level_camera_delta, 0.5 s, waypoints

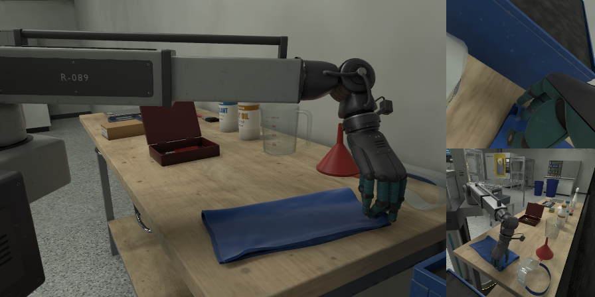R 269 279 577, -7 98 19, 33 20 -92, 32, tips 15 27 122, 21 85 123, 4 64 123, -13 69 119, -28 70 108. Camera 311, -1 27 96, 100 4 0

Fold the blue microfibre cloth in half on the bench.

R500451500500500500501t500500500i500500500m500500500r500500500l500500500
